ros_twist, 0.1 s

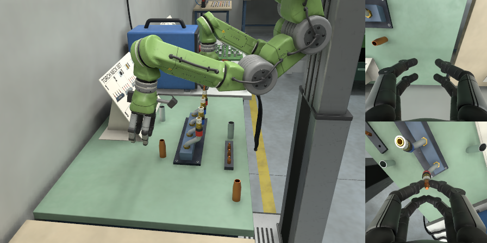R 304 -173 185, 0 0 -100, 86 -51 0, 5, tips 18 -8 146, 18 12 146, -18 5 145, -18 -5 145. L 469 305 200, 17 0 -99, 0 100 0, 34, tips 18 25 147, 18 -25 146, -18 -25 146, -18 25 146. Base. Camera 230 1089 652, 13 -88 -45, -99 -13 -3

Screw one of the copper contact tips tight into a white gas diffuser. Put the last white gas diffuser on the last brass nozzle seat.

right_twist: {linear: {x: -0.008, y: 0.007, z: 0.000}, angular: {x: 0.00, y: 0.00, z: -0.54}}
right_gripper: {position: 0.000}
right_thumb: {thumb_x: 0.000, thumb_y: 0.000, thumb_z: 0.000}
right_index: {index_x: 0.000, index_y: 0.000, index_z: 0.000}
right_middle: {middle_x: 0.000, middle_y: 0.000, middle_z: 0.000}
right_ring: {ring_x: 0.000, ring_y: 0.000, ring_z: 0.000}
left_twist: {linear: {x: 0.000, y: 0.000, z: 0.000}, angular: {x: 0.00, y: 0.00, z: 0.00}}
left_gripper: {position: 0.034}
left_thumb: {thumb_x: 0.000, thumb_y: 0.000, thumb_z: 0.000}
left_index: {index_x: 0.000, index_y: 0.000, index_z: 0.000}
left_middle: {middle_x: 0.000, middle_y: 0.000, middle_z: 0.000}
left_ring: {ring_x: 0.000, ring_y: 0.000, ring_z: 0.000}
cmd_vel: {linear: {x: 0.000, y: 0.000}, angular: {z: 0.00}}
